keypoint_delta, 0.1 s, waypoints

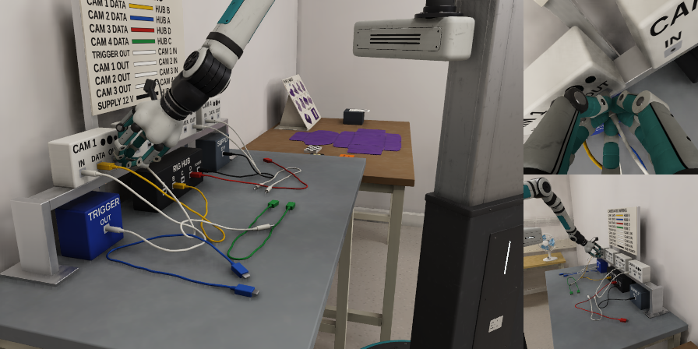R -277 229 890, -71 68 20, 65 73 -19, 9, tips 0 -10 144, 9 -1 144, 8 11 146, -8 12 146, -10 -2 144. Base. Camera 401, 0 29 96, 100 0 0

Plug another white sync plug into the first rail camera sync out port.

R490497503506507498494494502t500508495i487502492m491485489r510485490l513502492 B500500500
